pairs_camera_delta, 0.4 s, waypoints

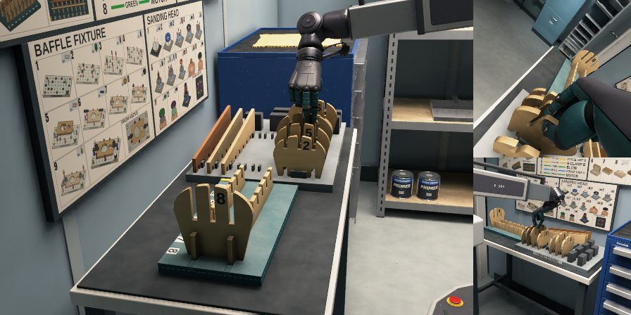R 188 -105 1263, 4 93 36, -26 35 -90, 4, tips 15 40 121, 23 59 122, 5 58 123, -8 28 65, -17 31 57. Base. Camera 518, -4 -93 -36

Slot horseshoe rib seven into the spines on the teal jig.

position x=-4 y=-30 z=-10 grip=-4 thumb thumb_x=+2 thumb_y=+17 thumb_z=-7 index index_x=-1 index_y=-6 index_z=-2 middle middle_x=+0 middle_y=-10 middle_z=-5 ring ring_x=+0 ring_y=+1 ring_z=-2 little little_x=+0 little_y=+0 little_z=+0 | base forward=+0 left=+0 turn_left=+0.0
